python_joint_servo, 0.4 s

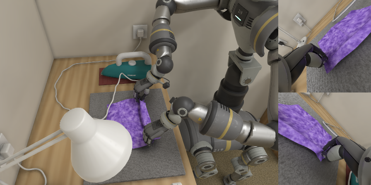R joints 91 3 -115 87 48 -66 101, 546 108 947, -1 1 -100, 100 3 -1, 0, tips 15 44 100, 17 54 105, 3 43 104, -11 45 102, -24 47 92. L joints 19 51 -20 108 36 -69 31, 532 321 946, -1 0 -100, -100 -4 1, 0, tips 14 -50 98, 18 -54 105, 3 -43 103, -10 -48 102, -23 -49 92. Torso joints 307. Camera 642 781 1633, -9 -72 -69, -99 12 1
right.servo_j([1.580, 0.047, -2.002, 1.521, 0.839, -1.154, 1.758])
right.gripper.move(0.000)
right.move_thumb(0.015, 0.044, 0.100)
right.move_index(0.017, 0.054, 0.105)
right.move_middle(0.003, 0.043, 0.104)
right.move_ring(-0.011, 0.045, 0.102)
right.move_little(-0.024, 0.047, 0.092)
left.servo_j([0.340, 0.892, -0.354, 1.885, 0.632, -1.206, 0.544])
left.gripper.move(0.000)
left.move_thumb(0.014, -0.050, 0.098)
left.move_index(0.018, -0.054, 0.105)
left.move_middle(0.003, -0.043, 0.103)
left.move_ring(-0.010, -0.048, 0.102)
left.move_little(-0.023, -0.049, 0.092)
torso.move(0.307)

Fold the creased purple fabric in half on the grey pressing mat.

right.servo_j([1.582, 0.049, -1.999, 1.531, 0.840, -1.161, 1.762])
right.move_thumb(0.016, 0.057, 0.092)
right.move_index(0.017, 0.043, 0.101)
right.move_middle(0.004, 0.038, 0.102)
right.move_little(-0.023, 0.047, 0.092)
left.servo_j([0.334, 0.897, -0.350, 1.893, 0.635, -1.208, 0.547])
left.move_thumb(0.015, -0.059, 0.093)
left.move_index(0.017, -0.044, 0.101)
left.move_middle(0.003, -0.041, 0.103)
left.move_ring(-0.010, -0.047, 0.102)
left.move_little(-0.024, -0.049, 0.092)
